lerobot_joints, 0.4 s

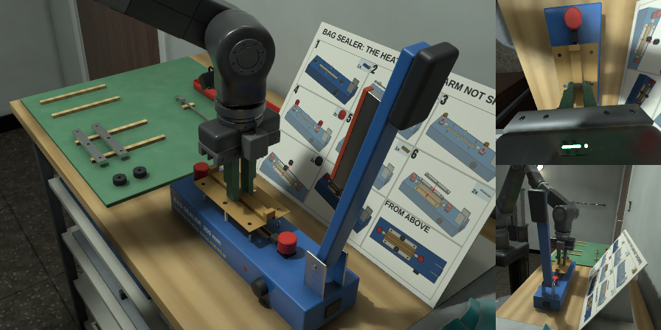R joints -75 46 73 0 61 70, 271 532 103, 0 0 -100, -9 100 0, 15. Torso joints 472. Base. Camera 816 198 571, -70 45 -55, 53 85 1
{"j1.pos": -74.8, "j2.pos": 46.2, "j3.pos": 72.9, "j4.pos": 0.3, "j5.pos": 60.8, "j6.pos": 69.6, "grip.pos": 14, "t1.pos": 472.1, "forward.pos": 0.0, "left.pos": 0.0, "turn_left.pos": 0.0}

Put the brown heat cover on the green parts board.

{"j1.pos": -77.9, "j2.pos": 42.0, "j3.pos": 73.6, "j4.pos": 0.3, "j5.pos": 64.1, "j6.pos": 72.7, "grip.pos": 0, "t1.pos": 472.1, "forward.pos": 0.0, "left.pos": 0.0, "turn_left.pos": 0.0}
